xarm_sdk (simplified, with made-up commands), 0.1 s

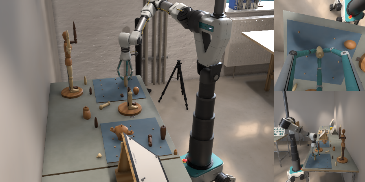R 302 -504 70, 0 0 -100, 64 77 0, 27, tips 0 -18 200, 18 11 200, -18 11 200. Base. Camera 1297 1287 1050, -46 -76 -47, -85 52 0
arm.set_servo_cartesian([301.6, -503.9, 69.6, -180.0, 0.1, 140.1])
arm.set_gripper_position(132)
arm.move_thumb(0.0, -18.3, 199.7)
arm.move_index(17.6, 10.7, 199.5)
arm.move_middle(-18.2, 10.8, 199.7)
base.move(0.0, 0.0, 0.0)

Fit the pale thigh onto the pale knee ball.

arm.set_servo_cartesian([301.7, -504.0, 69.4, -180.0, 0.1, 140.1])
arm.set_gripper_position(54)
arm.move_thumb(0.0, -0.3, 192.7)
arm.move_index(-5.4, -3.3, 189.5)
arm.move_middle(5.8, -3.2, 189.7)
base.move(0.0, -0.2, 0.0)
